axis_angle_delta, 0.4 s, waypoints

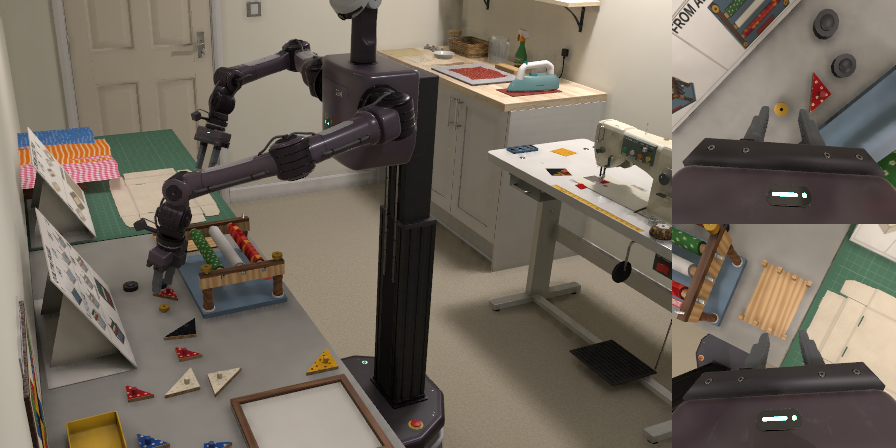R 417 -375 213, 37 21 -91, 50 -87 0, 42. L 659 92 79, 18 -19 -97, -72 -69 0, 42. Base. Camera 934 1789 997, -37 -83 -41, -91 40 1

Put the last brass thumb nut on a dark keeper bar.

right position: 0.0 0.0 0.0
left position: 0.1 0.6 -6.1
base: 0.0 0.0 0.0
